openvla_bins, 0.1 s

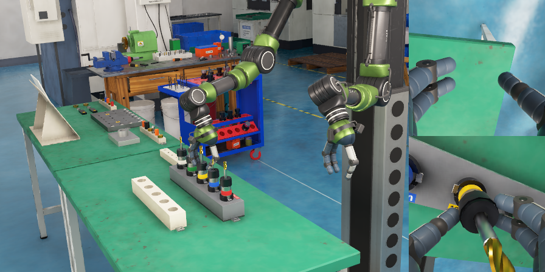R -6 99 1925, -10 91 41, -80 -32 51, 34, tips 0 -26 145, 12 26 147, -12 25 147. L 390 101 1558, 6 95 29, 44 23 -87, 44, tips 0 31 145, 12 -30 147, -12 -30 147. Base. Camera 781, -6 -95 -29

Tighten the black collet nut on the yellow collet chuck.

128 128 128 128 128 128 35 128 134 126 128 123 126 128 123 126 128 128 128 128 128 128 89 128 128 128 128 128 128 128 128 128 128 128 128
